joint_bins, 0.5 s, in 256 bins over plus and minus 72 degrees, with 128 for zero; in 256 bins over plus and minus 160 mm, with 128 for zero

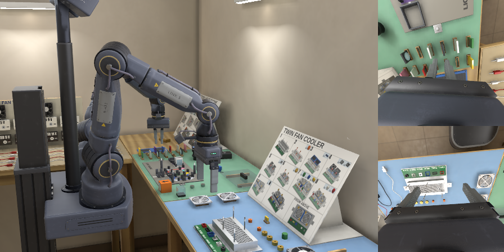R joints -14 6 -35 108 -18 61 -13, 360 -369 161, 0 0 -100, 0 100 0, 110. L joints 24 25 -14 90 -12 54 42, 416 484 80, 1 0 -100, -95 31 -1, 18. Torso joints 470. Base. Camera -68 -1518 605, 30 93 -21, 95 -31 0

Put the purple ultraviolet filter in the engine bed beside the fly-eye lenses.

128 128 128 128 128 128 128 255 133 134 122 121 135 127 142 41 128 128 128 128
